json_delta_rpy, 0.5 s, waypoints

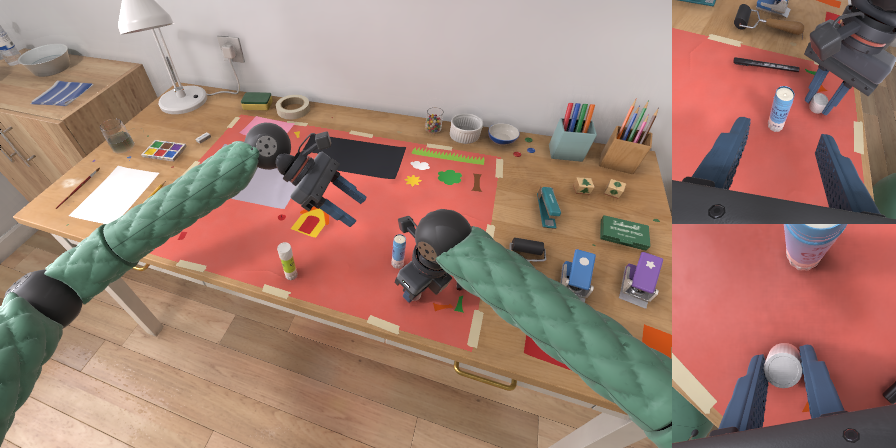R 788 -83 772, 8 15 -99, 87 -50 0, 28. L 858 69 898, 0 -82 -58, -100 0 0, 56. Camera 357 -120 1458, 60 28 -75, 35 -93 -7

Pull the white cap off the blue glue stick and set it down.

{"right": {"position": {"x": -0.1, "y": 0.7, "z": -3.1}, "grip": 0.42}, "left": {"position": {"x": 0.0, "y": 2.4, "z": 3.1}, "rotation": {"roll": 0.1, "pitch": 0.0, "yaw": -0.1}}}
